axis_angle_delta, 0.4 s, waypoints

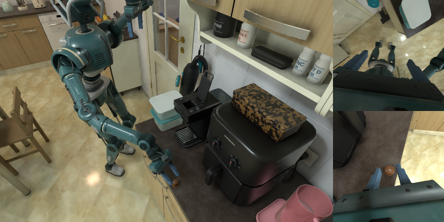R 695 -509 50, 63 -22 -74, -32 -95 0, 42. L 352 -4 493, 0 0 -100, 0 -100 0, 110. Camera 803 -930 861, -22 70 -68, 96 29 -1

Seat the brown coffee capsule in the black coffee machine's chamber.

right position: 0.5 -0.3 -1.8; rotation: -0.24 -0.92 -0.30 0.1; gripper: 3.8
left position: 0.0 0.0 0.0
